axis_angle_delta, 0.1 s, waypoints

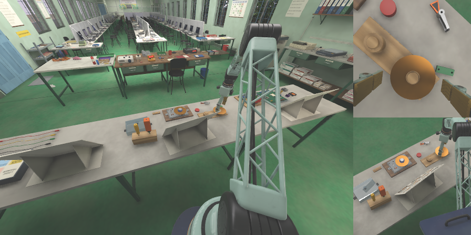R 830 -511 81, 0 0 -100, 56 -83 0, 149. Camera 60 186 810, 70 -22 -68, -29 -96 0

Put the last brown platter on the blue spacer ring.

position: 0.1 -0.1 -1.4; rotation: -0.96 -0.20 -0.19 0.1
